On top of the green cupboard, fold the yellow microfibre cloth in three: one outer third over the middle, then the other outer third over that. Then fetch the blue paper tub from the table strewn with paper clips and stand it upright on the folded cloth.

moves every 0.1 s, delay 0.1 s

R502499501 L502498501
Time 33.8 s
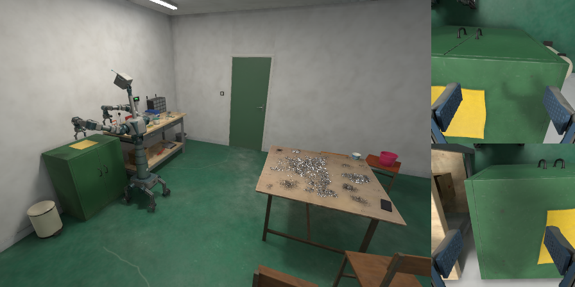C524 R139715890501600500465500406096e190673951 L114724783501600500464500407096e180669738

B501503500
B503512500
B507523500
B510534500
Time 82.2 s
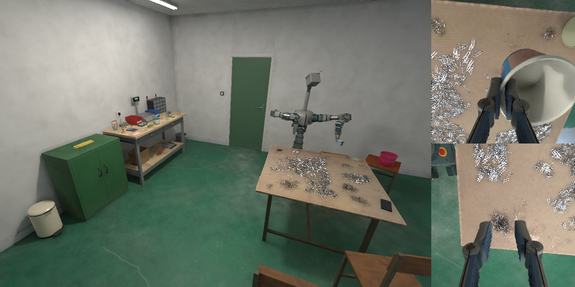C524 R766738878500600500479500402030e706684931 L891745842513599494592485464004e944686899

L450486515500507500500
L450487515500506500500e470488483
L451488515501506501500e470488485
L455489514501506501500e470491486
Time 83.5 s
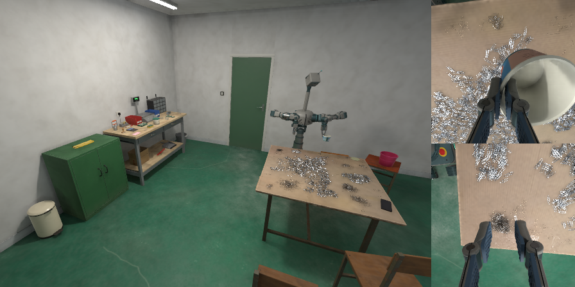C524 R766738878500600500479500402030e705684931 L853737853512599492585486449004e920676888

L502499501
hold
L502499501
hold
L501499501
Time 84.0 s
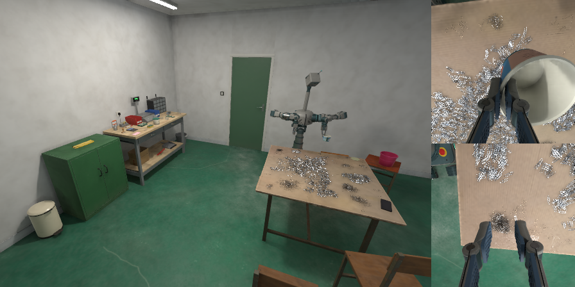C524 R766738878500600500479500402030e705684931 L853737853512599492585486449004e921677888

hold
B500499500
B499494500
B497487500
B496480500
B495473500
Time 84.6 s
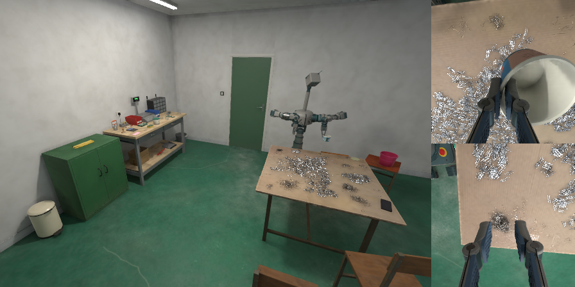C524 R765737878499600500479500402030e703684932 L852737854511599493585487449004e918677889

B494467500
B493461501
B492456501
B491451500
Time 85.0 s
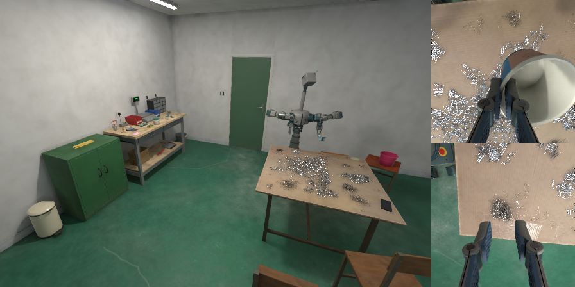C524 R750737883500600500479500402030e689684937 L838737859512599492585486449004e904676893

B490447500
B489442500
B488439500
B487435501
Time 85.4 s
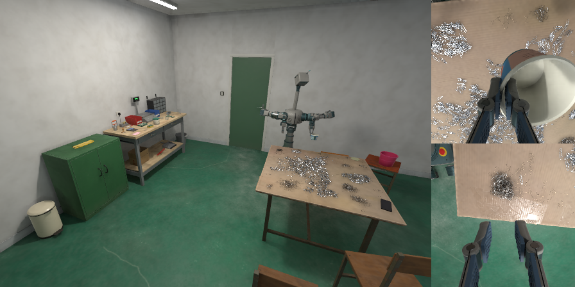C524 R731737890500600500479500402030e667684945 L819737865512599492585486449004e882676901

B487433501
B487430500
B487429500
B487429500
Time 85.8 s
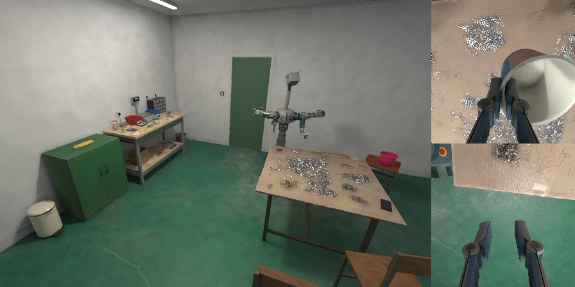C524 R700737901500600500479500402030e639684954 L787737876512599492585486450004e854677911

B487430500
B486431501
B487432501
B488434500
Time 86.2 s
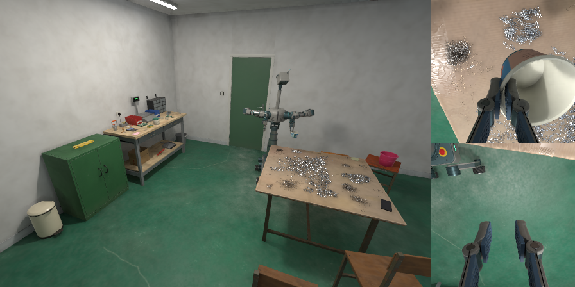C524 R673738910500600500479500402030e609684964 L761737885512599492585486450004e825677921

B488436500
B488440500
B489444500
B490449500
